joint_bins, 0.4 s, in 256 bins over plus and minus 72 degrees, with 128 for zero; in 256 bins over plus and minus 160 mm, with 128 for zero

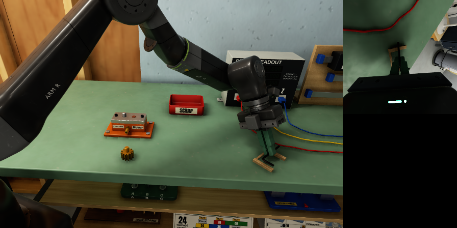R joints 38 59 60 -34 61 8, 489 -541 27, -24 -44 -87, -41 -76 50, 4. Torso joints 439. Camera -69 -455 415, 82 30 -49, 35 -94 2

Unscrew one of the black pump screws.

128 128 129 128 127 129 1 128
